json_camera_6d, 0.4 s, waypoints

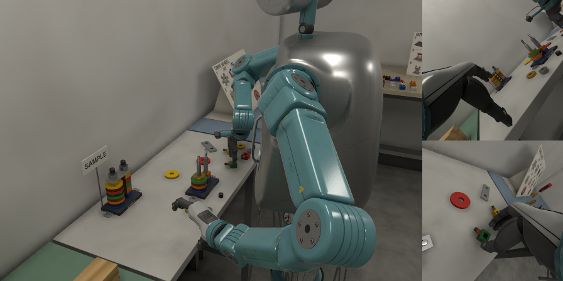R 83 63 1403, 1 90 43, -7 -43 90, 40, tips 15 19 124, 21 74 125, 4 74 125. L -56 223 978, -41 48 78, 49 83 -25, 96, tips 15 12 123, 21 -106 124, 4 -106 125. Base. Camera 710, 0 -90 -44
{"right": {"position": [0.083, 0.063, 1.403], "rotation": [-0.997, 0.037, -0.061, -0.071, -0.433, 0.899], "gripper": 0.040, "thumb": [0.015, 0.019, 0.124], "index": [0.021, 0.074, 0.125], "middle": [0.004, 0.074, 0.125]}, "left": {"position": [-0.056, 0.223, 0.978], "rotation": [0.768, -0.282, 0.575, 0.493, 0.833, -0.250], "gripper": 0.096, "thumb": [0.015, 0.012, 0.123], "index": [0.021, -0.106, 0.124], "middle": [0.004, -0.106, 0.125]}, "base": [0.000, 0.000, 0.000]}

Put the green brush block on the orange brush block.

{"right": {"position": [0.082, 0.082, 1.414], "rotation": [-0.998, 0.025, -0.057, -0.062, -0.434, 0.899], "gripper": 0.040, "thumb": [0.015, 0.019, 0.125], "index": [0.021, 0.075, 0.125], "middle": [0.004, 0.075, 0.125]}, "left": {"position": [-0.056, 0.223, 0.978], "rotation": [0.768, -0.282, 0.575, 0.493, 0.833, -0.251], "gripper": 0.096, "thumb": [0.015, 0.012, 0.123], "index": [0.021, -0.106, 0.124], "middle": [0.004, -0.106, 0.125]}, "base": [0.000, 0.000, 0.000]}
